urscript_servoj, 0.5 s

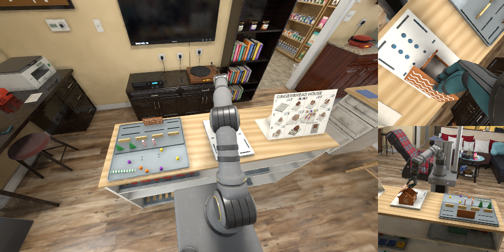R joints 1 49 -22 57 4 73 -102, 556 -190 1015, -6 -76 -64, 8 64 -76, 1, tips 12 32 105, 19 44 106, 6 46 105. Torso joints 586. Base. Camera 17 145 1554, 64 -11 -76, -17 -98 0
servoj([0.0236, 0.8523, -0.3869, 0.9904, 0.0752, 1.2743, -1.7721])
rq_move(252)
set_thumb([0.012, 0.032, 0.105])
set_index([0.019, 0.044, 0.106])
set_middle([0.006, 0.046, 0.105])
set_torso([0.586])
set_base([0.000, 0.000, 0.0000])

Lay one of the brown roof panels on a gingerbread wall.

servoj([0.0338, 0.8592, -0.3862, 0.9947, 0.0750, 1.2581, -1.7798])
rq_move(255)
set_thumb([0.016, 0.047, 0.099])
set_index([0.017, 0.035, 0.102])
set_middle([0.005, 0.041, 0.102])
set_base([0.000, 0.000, -0.0001])
